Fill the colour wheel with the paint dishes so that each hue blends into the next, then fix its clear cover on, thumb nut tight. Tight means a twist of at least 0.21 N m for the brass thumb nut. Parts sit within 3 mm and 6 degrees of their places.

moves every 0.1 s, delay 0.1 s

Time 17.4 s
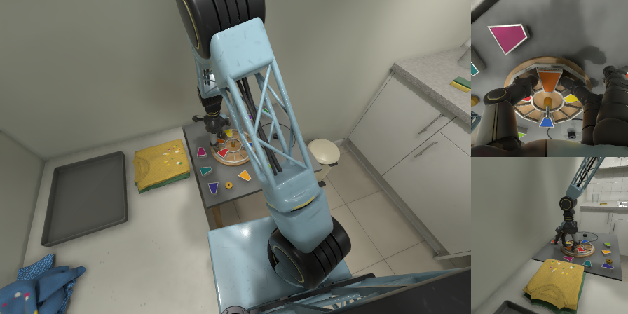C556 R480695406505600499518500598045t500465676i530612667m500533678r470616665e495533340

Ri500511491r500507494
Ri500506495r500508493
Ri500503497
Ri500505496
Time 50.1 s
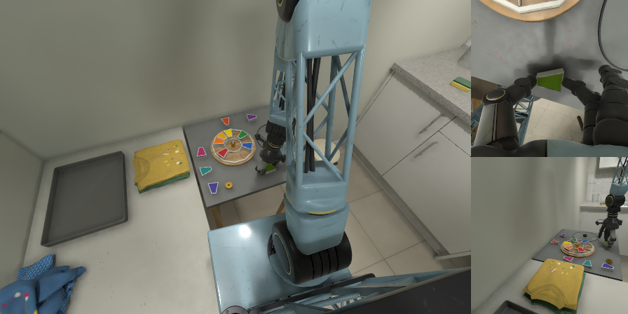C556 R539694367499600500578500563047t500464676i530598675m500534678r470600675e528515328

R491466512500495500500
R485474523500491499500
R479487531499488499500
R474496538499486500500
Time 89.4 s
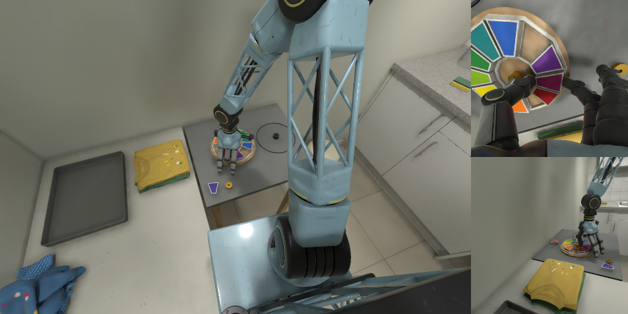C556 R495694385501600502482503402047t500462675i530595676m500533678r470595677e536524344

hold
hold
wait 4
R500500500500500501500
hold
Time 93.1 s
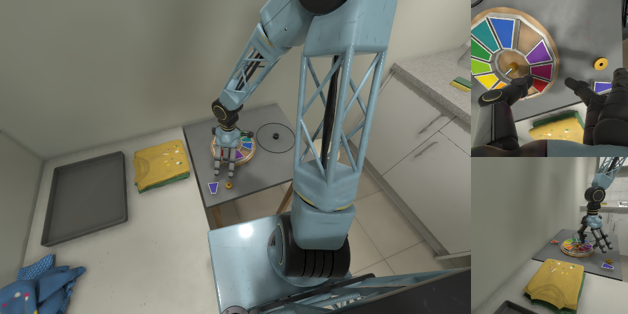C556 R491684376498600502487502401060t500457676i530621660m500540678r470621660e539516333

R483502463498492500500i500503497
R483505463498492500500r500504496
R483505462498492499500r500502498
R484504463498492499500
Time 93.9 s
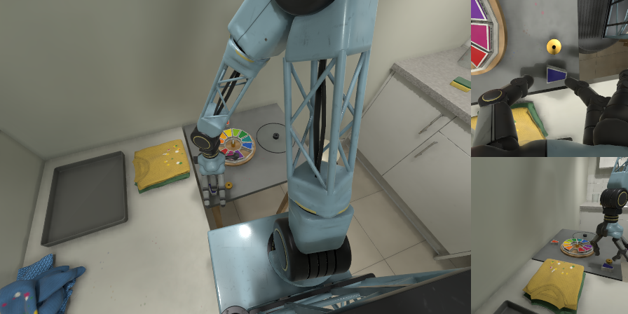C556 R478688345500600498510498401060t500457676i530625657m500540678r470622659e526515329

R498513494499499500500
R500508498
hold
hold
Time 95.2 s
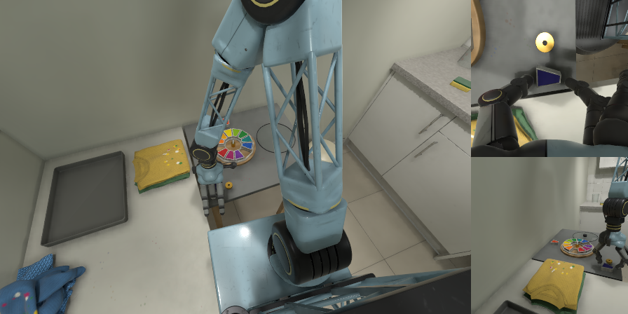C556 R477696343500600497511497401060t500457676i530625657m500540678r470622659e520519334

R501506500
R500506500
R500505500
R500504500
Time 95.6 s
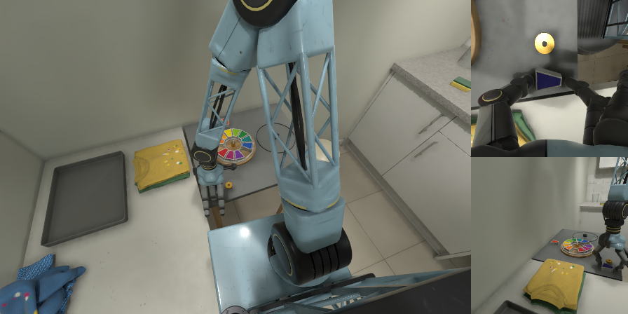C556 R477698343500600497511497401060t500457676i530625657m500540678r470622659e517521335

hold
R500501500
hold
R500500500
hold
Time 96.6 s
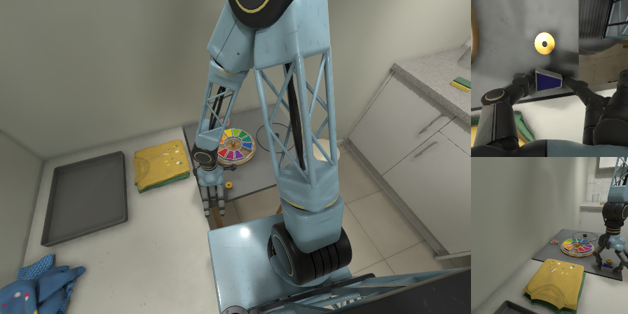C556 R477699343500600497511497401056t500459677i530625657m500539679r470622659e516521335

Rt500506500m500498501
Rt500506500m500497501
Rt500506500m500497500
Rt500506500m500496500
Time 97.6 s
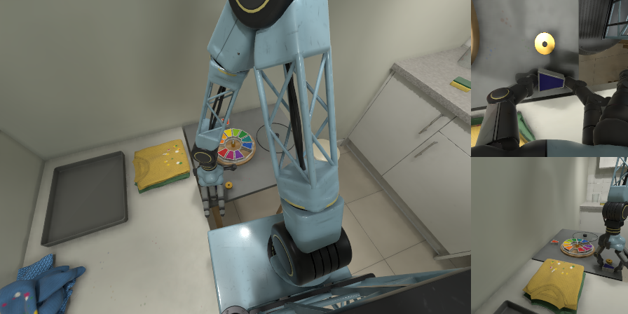C556 R477699343500600497511497401048t500467678i530625657m500538681r470622659e517521335

R500485500
R500478500
R502472501500503500500
R506469505500509500500
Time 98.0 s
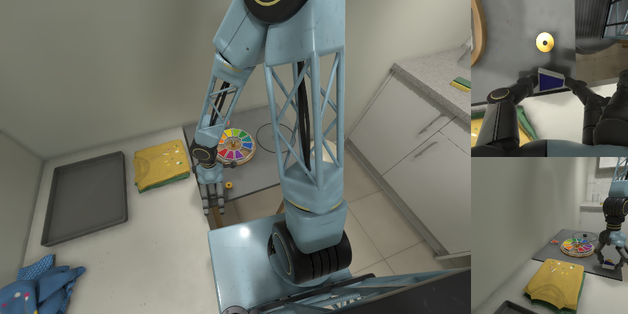C556 R477691343500600497511497401048t500467678i530625657m500538681r470622659e525516329

R509475508500514500500
R511488511499517500500
R511497513499518500500
R511499515500518500500
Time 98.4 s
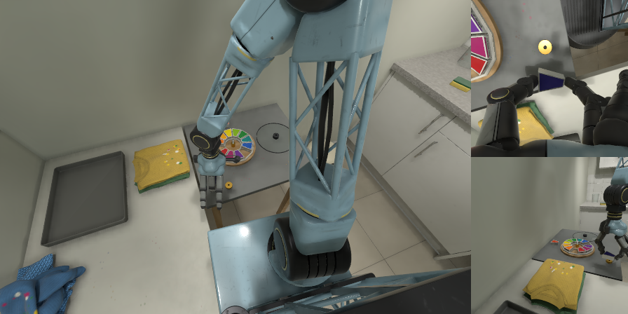C556 R481683347499600497489497401048t500467678i530625657m500538681r470622659e532512324

R510498513500518500500
R510498513500519499500
R511498513500519499500
R511498512500518500500
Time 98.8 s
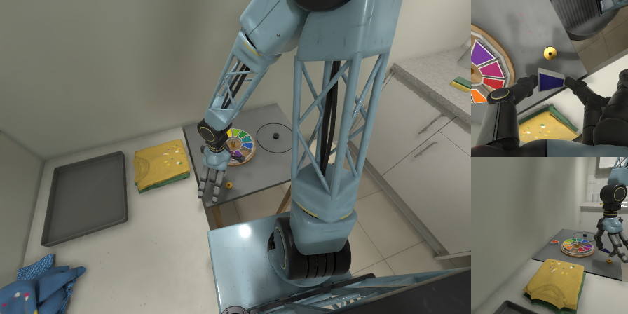C556 R485682353499600497461497408048t500467678i530625657m500538681r470622659e533512323

R511498513500518500500
R511499513500518500500
R511499513501518500500
R511498512501518500500
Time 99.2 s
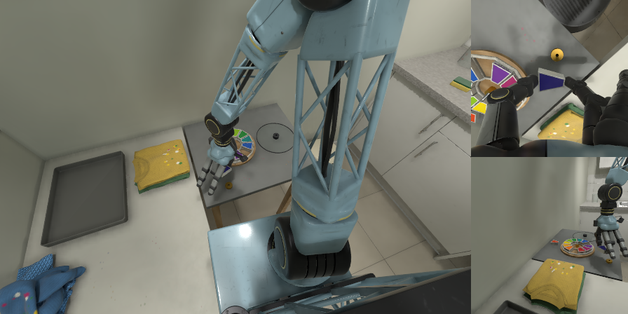C556 R490682358498600497437497422048t500467678i530625657m500538681r470622659e535511322

R511497512500518500500
R511498514500519499500
R511499513500519499500
R511499512500518500500
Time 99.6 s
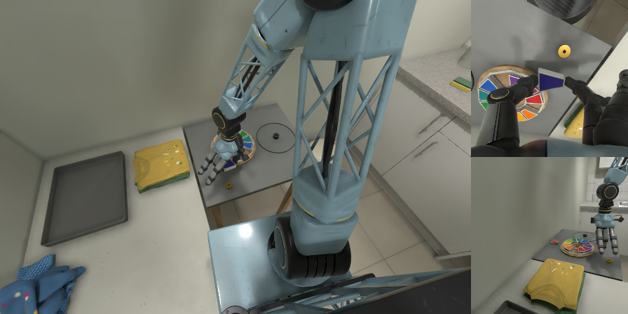C556 R495681364498600498417497444048t500467678i530625657m500538681r470622659e535511322

R512498512501518500500
R512498513501518500500
R510498513500518500500
R510499513500519500500
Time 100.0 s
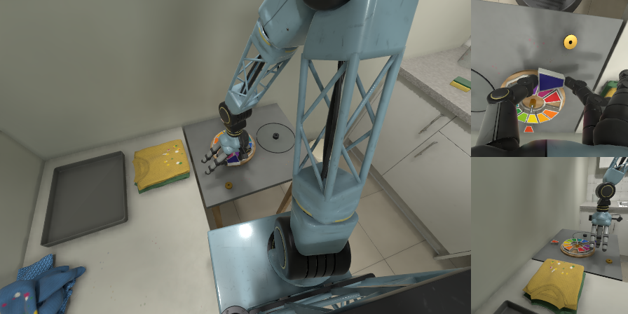C556 R500680370497600499405497469048t500467678i530625657m500538681r470622659e536511322

R509500513500519500500
R508501513500518500500
R508501514501518500500e494502503
R507501514501518500500
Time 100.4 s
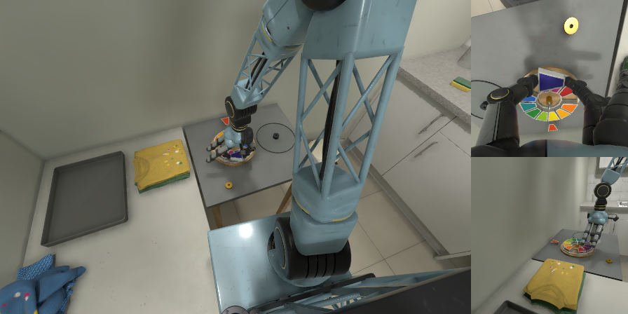C556 R504681375497600500400497497048t500467678i530625657m500538681r470622659e535512324

R506500513500518500500
R508500513500518500500
R508500513501518500500
R507500512501519500500
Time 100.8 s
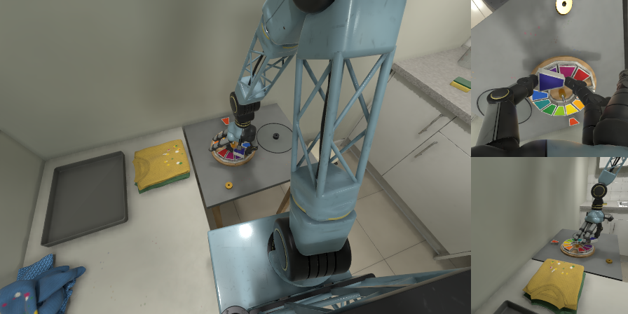C556 R507681381497600501403497525048t500467678i530625657m500538681r470622659e533513325

R507500513501519500500
R507500513500518500500
R507504512500517499500
R507513512501517499500
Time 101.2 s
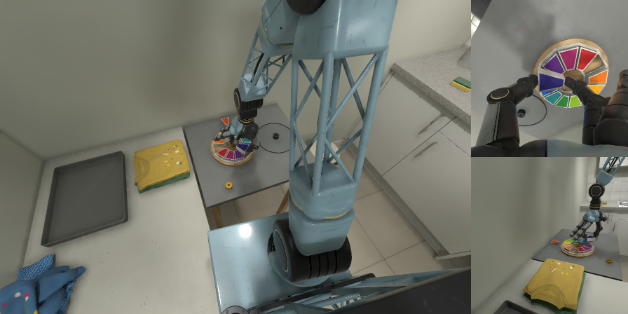C556 R510681387497600502414496551048t500467678i530625657m500538681r470622659e531514328

R505520510501513500500
R503523505500506500500
R502520501500502500500
R501514499
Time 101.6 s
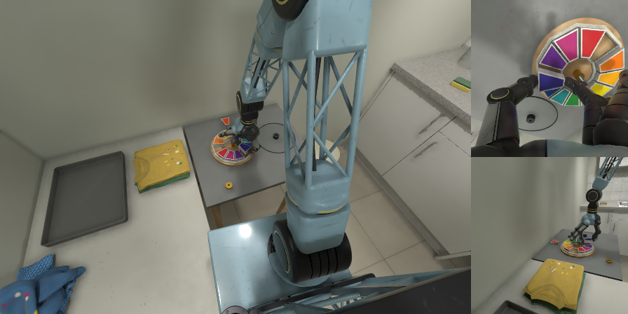C556 R512690390498600503423497564048t500467678i530625657m500538681r470622659e528519336

R501507499
hold
hold
hold
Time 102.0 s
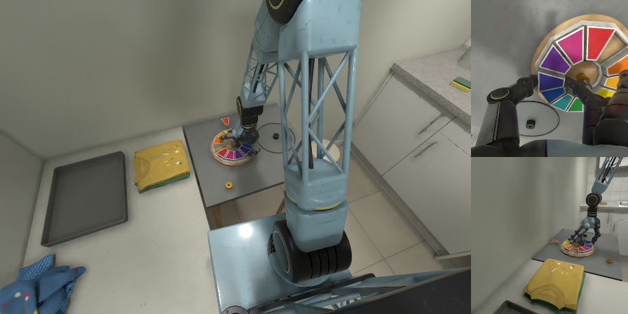C556 R513693390498600503423497564048t500467678i530625657m500538681r470622659e528520338

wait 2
R499500500
R499501499500501501500
R500502499
R501503500
R500503500
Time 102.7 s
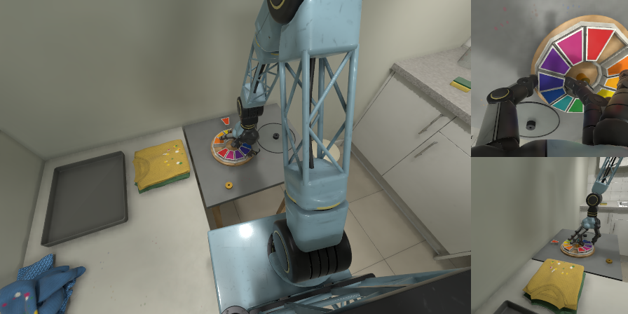C556 R513694390497600503424496565048t500467678i530625657m500538681r470622659e529521338

R499502500
R500501500
R500501500
hold
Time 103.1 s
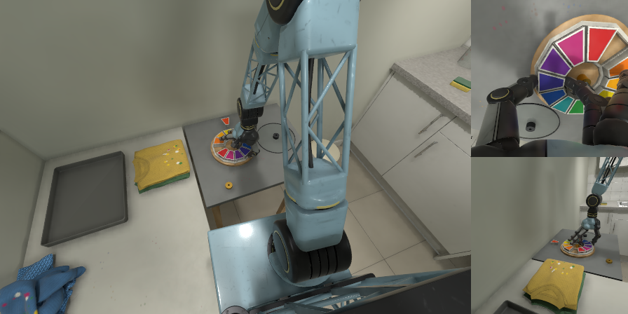C556 R513695390497600503424496565048t500467678i530625657m500538681r470622659e529521339

hold
hold
hold
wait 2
Rt500502500m500497500r500501499
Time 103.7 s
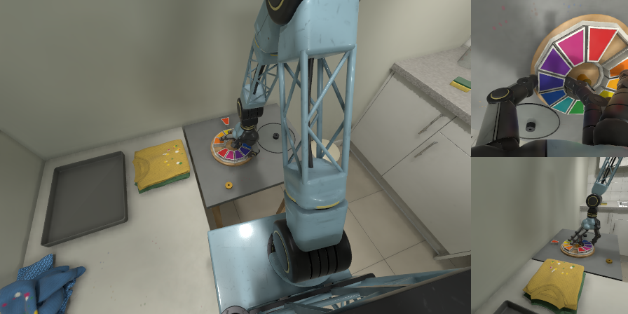C556 R512695390497600503424496565048t500467678i530625657m500539681r470622659e528521339

Rt500501500m500499500r500501500
Rt500499500m500501500
Rt500499500r500501499
Rt500498500m500501500r500500501
Rm500501500r500498502
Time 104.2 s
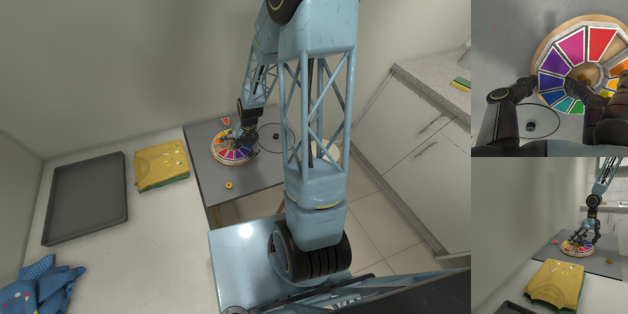C556 R512695390497600503424496565051t500466678i530625657m500540681r470623659e528521339

Rt500494499m500504499r500500501
Rt500489498m500505498r500501499
Rt500488498m500505498r500503497
Rt500494499m500502499
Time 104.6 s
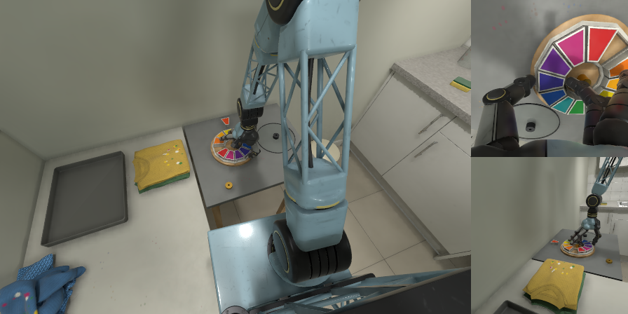C556 R512695390497600503424496565064t500457677i530625657m500544679r470623659e528521339

Rm500500499r500502498
Rt500501500
hold
Rm500500499
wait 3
Rm500501500
hold
hold
R500496500m500502501
R500490500
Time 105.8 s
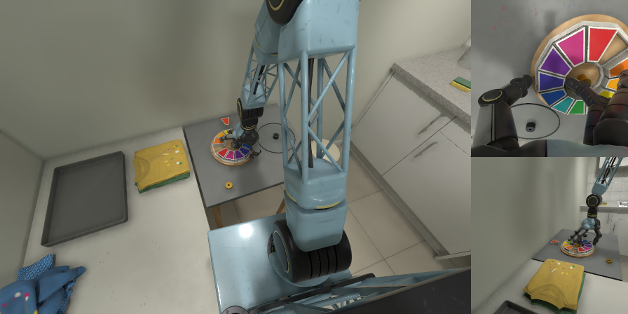C556 R512695390497600503424496565064t500455676i530625657m500543678r470625657e529521339

R500483500
R499477501500499500500m500499500
R496472508500495499500m500498500
R492472516500490499500m500497500
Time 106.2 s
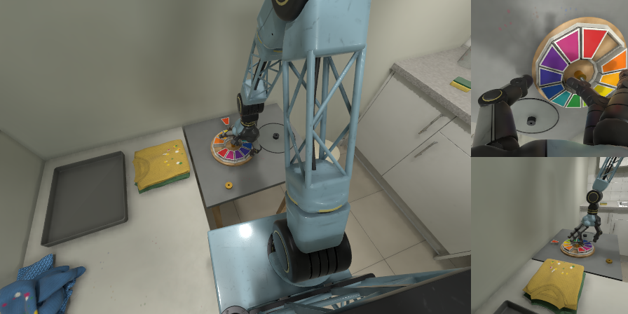C556 R512686390497600503423496564065t500455676i530625657m500544678r470625657e530516331

R490483523500486498500
R489495527501484498500
R487500529501483498500
R487500529501483498500
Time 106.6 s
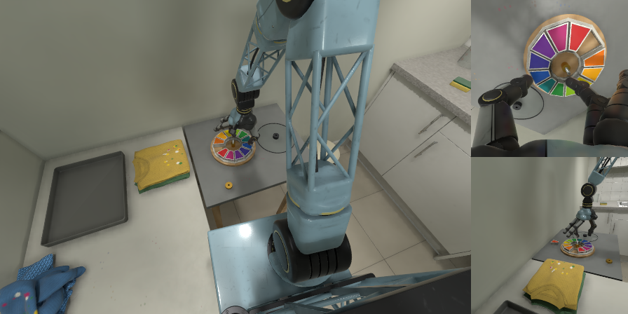C556 R507680401499600504411497545063t500455676i530625657m500542678r470625657e530518334

R488499528502483498500
R487499529502483499500
R488500528502483499500
R489501529503483499500
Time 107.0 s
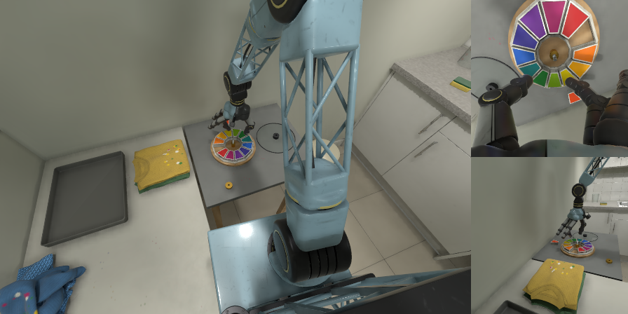C556 R502680414501600506402499520063t500455676i530625657m500542678r470625657e529522341

R487502531503483499500e496512516
R486502534503483499500
R484504536503483500500
R483506537503484501500
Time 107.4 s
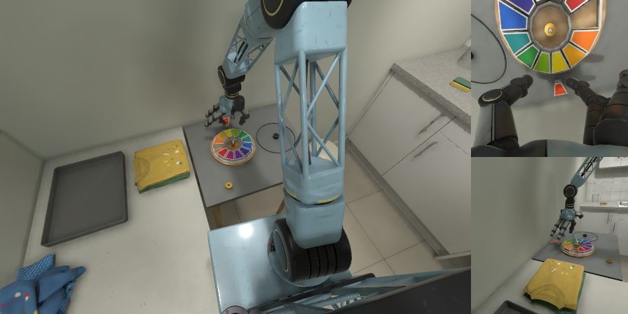C556 R496681428500600509400501494063t500455676i530625657m500542678r470625657e529529350

R484511536503485501500
R485516533503486501500
R490520523502491501500
R495521511502496501500
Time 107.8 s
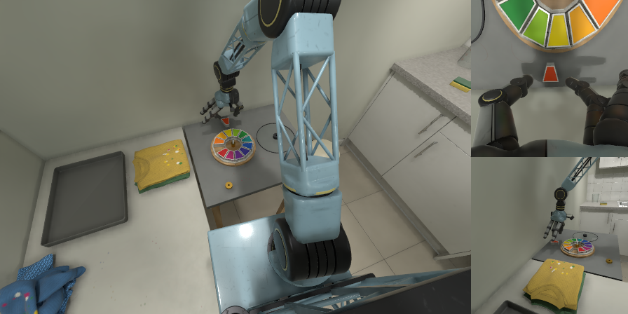C556 R489686443497599512404500472063t500455676i530625657m500542678r470625657e529539360

R498517503
R500511501
hold
hold
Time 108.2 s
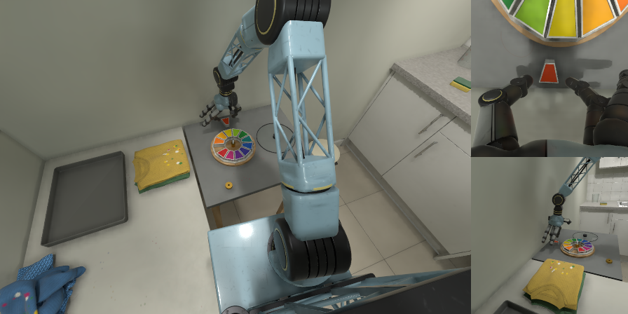C556 R488693445496599513405500470063t500455676i530625657m500542678r470625657e528542363

hold
hold
hold
R499502499
R499504499
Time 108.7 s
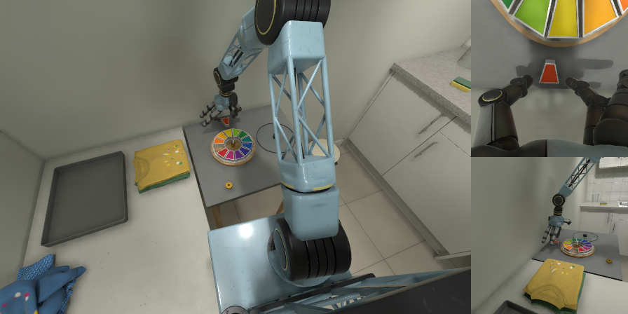C556 R488693445496599513404500470063t500455676i530625657m500542678r470625657e528542363

R500505499
R500505499
R500506499
R499506499
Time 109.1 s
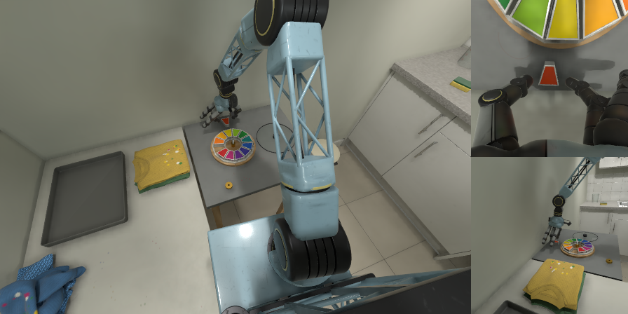C556 R488695444496599513404500470063t500455676i530625657m500542678r470625657e527543364

R500506499
R500505499
R501505500
R501505500
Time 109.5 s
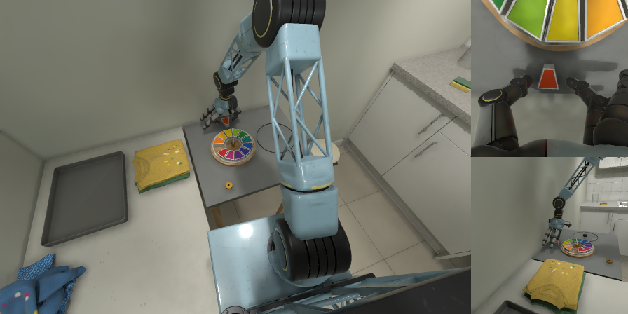C556 R488698444496599513405500470063t500455676i530625657m500542678r470625657e527544365

R500504499
R500503499
hold
hold
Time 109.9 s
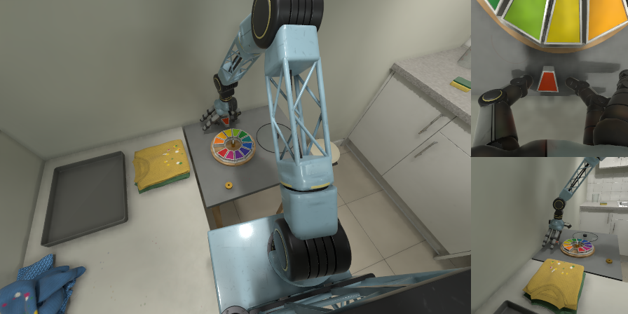C556 R488699444496599513405500470063t500455676i530625657m500542678r470625657e527545366

hold
R500500500t500504500m500497500
Rt500504501m500498501
Rt500504501m500498501
Rt500504501m500497501
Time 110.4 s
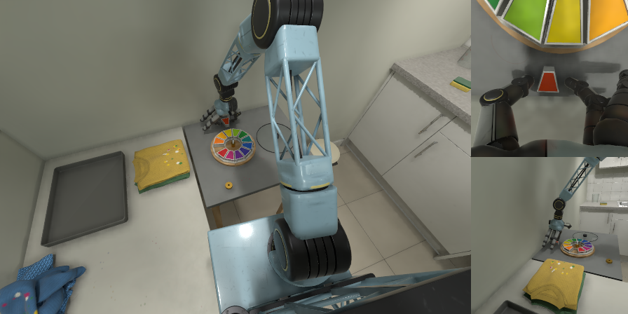C556 R488699444496599513404500470058t500459677i530625657m500540679r470625657e527545366

Rt500505500m500496500
Rt500506500m500496500
Rt500506500m500496500
Rt500506500m500496500
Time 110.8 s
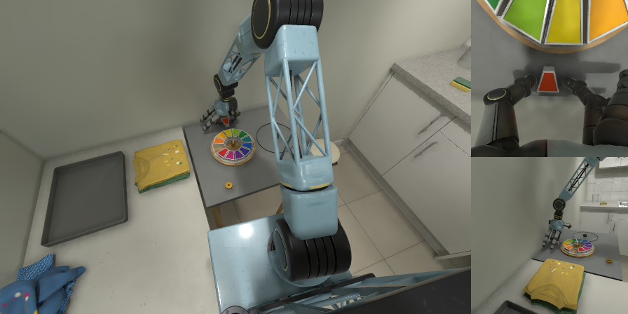C556 R488699444496599513404500470048t500464677i530625657m500536679r470625657e527545366

Rt500506500m500496500
Rt500506500m500496500
Rt500506500m500496500
Rt500506500m500496500
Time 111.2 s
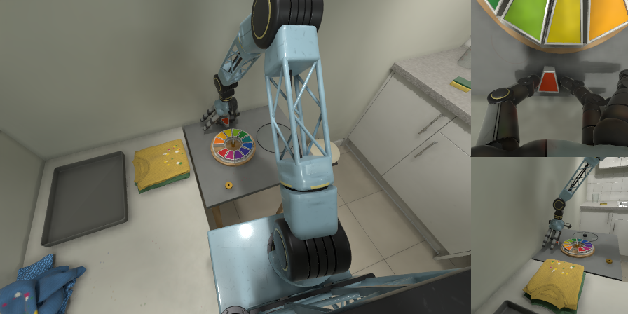C556 R488699444496599513404500470037t500471677i530625657m500531679r470625657e527545366

Rt500506499m500496499
Rt500507499m500496499
Rt500507499m500495499
hold
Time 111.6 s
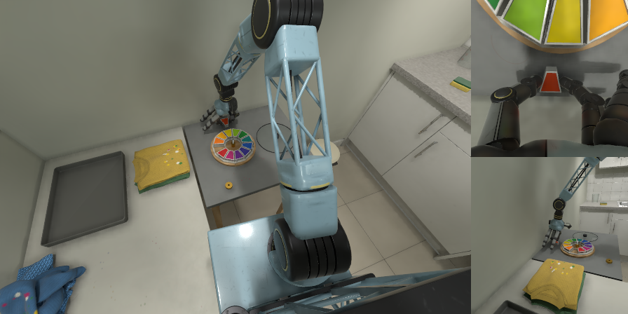C556 R488699444496599513404500470031t500476677i530625657m500530679r470625657e527545366

hold
Rt500504499m500494499
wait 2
R500496499
R500490499
R502481498501498500500
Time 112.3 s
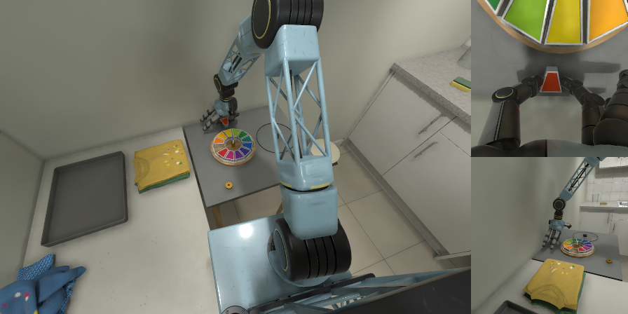C556 R488698443496599513404500470031t500476677i530625657m500530680r470625657e527544364

R506475498500496500500
R513479499500490500500
R519487501500485500500
R522494501500482500500
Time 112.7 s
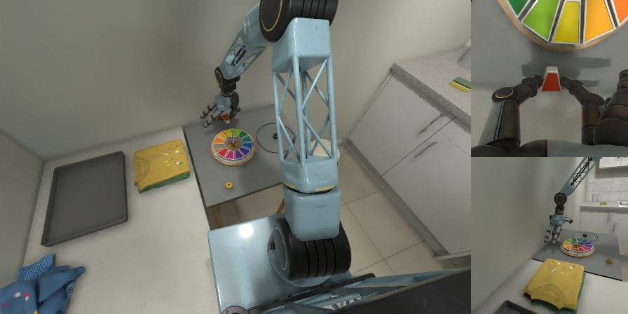C556 R492689443495599514408501460031t500476677i530625657m500530680r470625657e535539361

R523497501500481500500
R523499501499482500500
R523499501499482500500
R523499502500482500500
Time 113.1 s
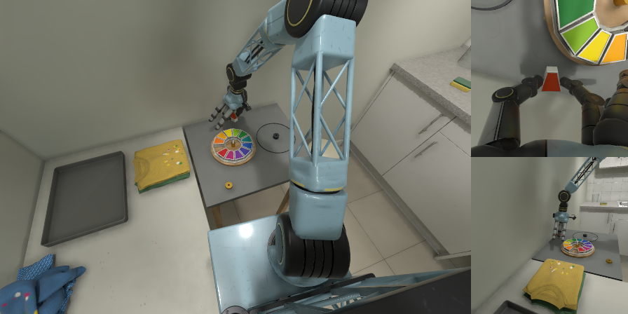C556 R502688444492599511423501436031t500476677i530625657m500530680r470625657e549539362

R523500502500482500500
R523500503500482500500
R521500503500482501500
R518500503500482501500
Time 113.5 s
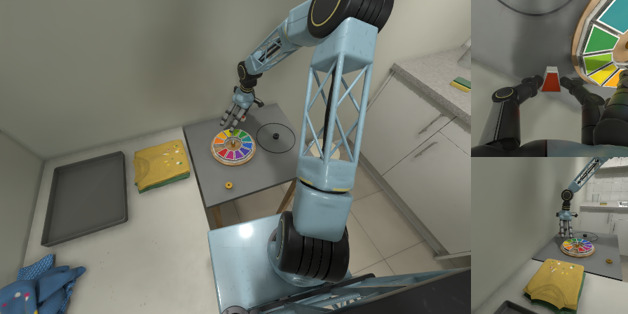C556 R511688445489599509444501417031t500476677i530625657m500530680r470625657e562542363

R515502505500482500500
R513502506500481500500
R512502506499482500500
R513503506500482500500
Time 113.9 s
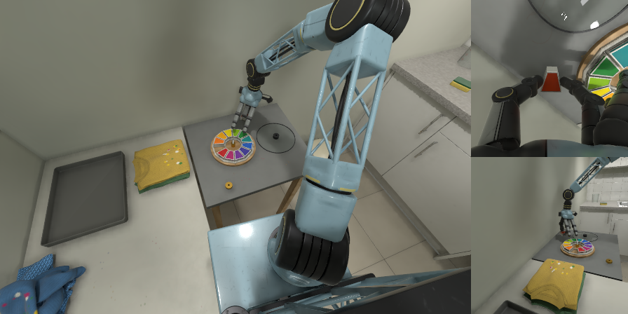C556 R518689446487599505470501405030t500476677i530625657m500530680r470625657e572547365

R512503506500482500500
R512502505500482500500
R513502506500482500500
R512504506500482500500
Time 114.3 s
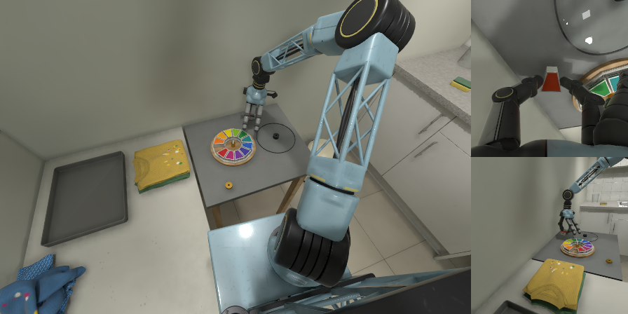C556 R523690449486599501498501400030t500476677i530625657m500530680r470625657e579553367

R511506505500484500500
R508511503500488500500
R505516502500492500500e514519507
R502515501
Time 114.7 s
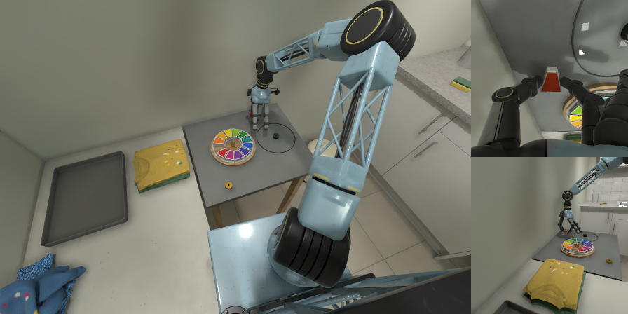C556 R527694451486599498520500402030t500476677i530625657m500530680r470625657e585561370

R501511500
R499504500501500500500
hold
hold
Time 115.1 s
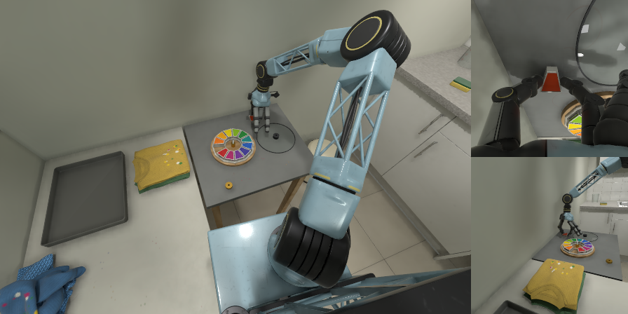C556 R528698451486599498522501402030t500476677i530625657m500530680r470625657e586563371

hold
hold
R500500500
R500501500
R500503500
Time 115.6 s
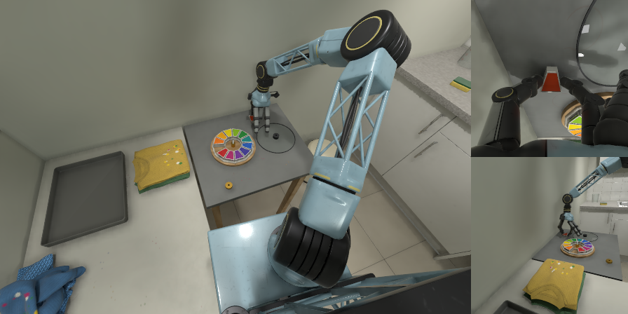C556 R528698451486599498522501402030t500476677i530625657m500530680r470625657e586563371

R500504500
hold
R500501500
hold
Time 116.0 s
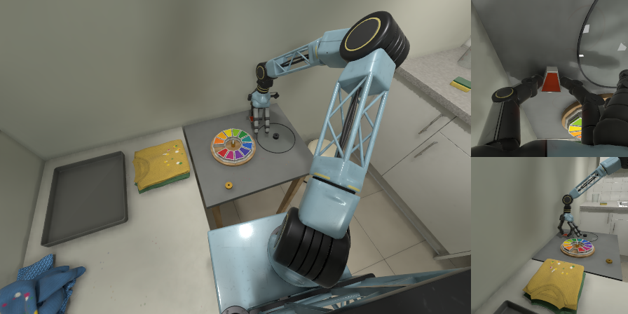C556 R528699451486599498522501402030t500476677i530625657m500530680r470625657e586563372

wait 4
Rt500502499m500497499
Rt500499500m500499500
Rm500501500
Rt500499500
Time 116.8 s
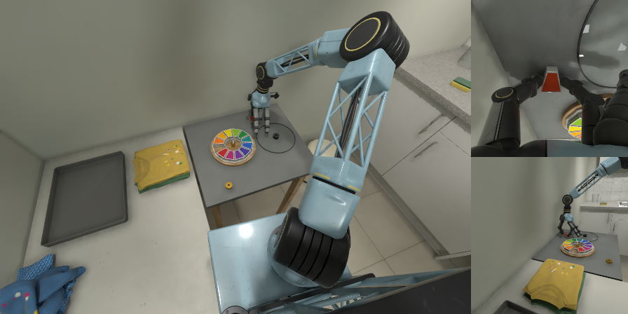C556 R528699451486599498522501402032t500475677i530625657m500530680r470625657e586564372

Rt500499500m500501500
Rt500499500m500502500
Rt500495500m500505500
Rt500490499m500506499
Rt500488499m500507499
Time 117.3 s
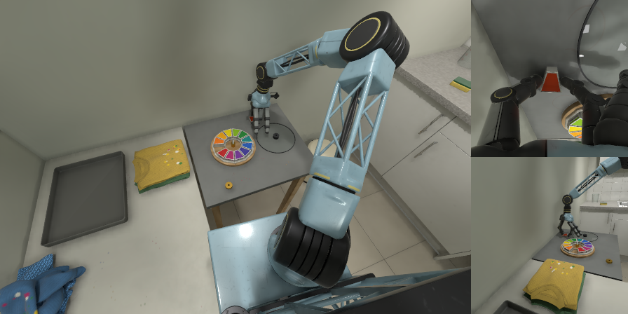C556 R528699451486599498522501402039t500472677i530625657m500534680r470625657e586564372

Rt500488499m500508499
Rm500505499
Rt500496499m500501499
hold
